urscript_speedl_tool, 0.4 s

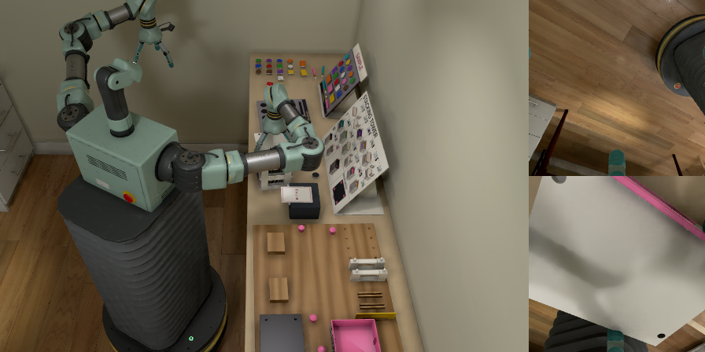R 60 1233 1287, -1 100 0, 16 0 -99, 142, tips 0 -82 145, 71 39 146, -71 39 147. L -425 1083 1630, 0 100 0, 88 0 -48, 142, tips 0 82 147, 71 -41 147, -71 -41 147. Base. Camera 1391, 2 74 67, 100 -2 0

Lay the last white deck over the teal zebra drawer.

speedl(in_tool([0.003, -0.004, 0.026, 0.00, 0.00, 0.00]), a=5) # right
rq_move(17) # right
set_thumb([0.000, -0.002, -0.002]) # right
set_index([0.000, 0.000, 0.000]) # right
set_middle([0.000, 0.000, 0.000]) # right
speedl(in_tool([-0.001, 0.000, -0.001, 0.00, 0.00, 0.00]), a=5) # left
rq_move(0) # left
set_thumb([0.000, 0.000, 0.000]) # left
set_index([0.000, 0.000, 0.000]) # left
set_middle([0.000, 0.000, 0.000]) # left
set_base([0.000, 0.000, 0.000])
